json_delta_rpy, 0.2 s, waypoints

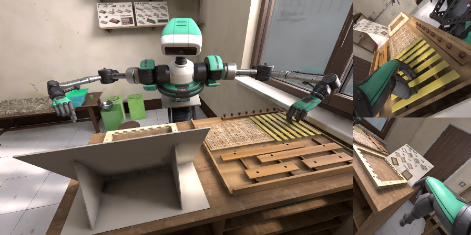R 413 -556 112, 38 30 -88, 69 54 48, 72, tips 15 -12 123, 15 105 124, 6 44 74, -10 40 66, -21 39 60. L 469 536 39, 0 0 -100, -10 100 0, 24, tips 15 -27 124, 23 -66 125, 6 -66 126, -10 -40 66, -22 -39 60. Base. Camera 1113 -103 476, -87 5 -49, 8 100 -4

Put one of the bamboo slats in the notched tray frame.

{"right": {"position": {"x": -0.1, "y": -0.1, "z": 0.0}, "thumb": {"thumb_x": -0.2, "thumb_y": 0.4, "thumb_z": 0.1}, "index": {"index_x": -0.1, "index_y": 0.3, "index_z": 0.5}, "middle": {"middle_x": 0.0, "middle_y": 0.0, "middle_z": -0.1}, "ring": {"ring_x": -0.1, "ring_y": 0.1, "ring_z": -0.2}, "little": {"little_x": 0.6, "little_y": 0.2, "little_z": 0.5}}, "left": {"position": {"x": -0.8, "y": 7.1, "z": -1.4}, "grip": 0.26, "thumb": {"thumb_x": 0.1, "thumb_y": 0.3, "thumb_z": 0.0}, "index": {"index_x": 0.0, "index_y": -0.2, "index_z": 0.0}, "middle": {"middle_x": 0.7, "middle_y": -0.6, "middle_z": -0.2}, "ring": {"ring_x": -0.1, "ring_y": -0.2, "ring_z": -0.1}, "little": {"little_x": 0.2, "little_y": 0.0, "little_z": 0.1}}, "base": {"forward": 0.1, "left": 0.0, "turn_left": 0.0}}
